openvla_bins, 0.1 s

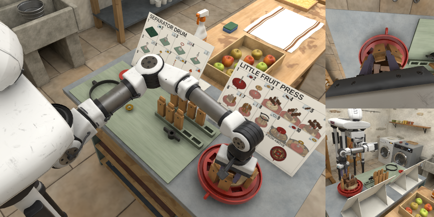R 216 220 838, -2 66 75, -88 -37 30, 37. Base. Camera 931, 2 -66 -75

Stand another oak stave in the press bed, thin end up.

128 119 121 128 128 128 86 128 128 128
